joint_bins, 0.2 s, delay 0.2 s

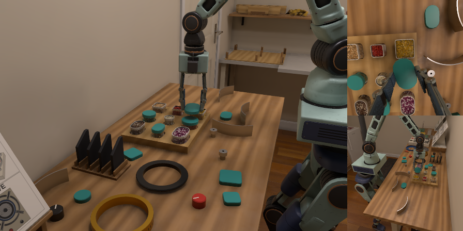R joints -26 23 -20 117 11 42 76, 449 64 100, 0 0 -100, -97 -23 0, 52. Torso joints 406. Base. Camera 149 1008 496, 33 -85 -41, -93 -37 0

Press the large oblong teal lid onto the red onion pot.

112 132 128 120 131 132 158 79 128 128 128 128
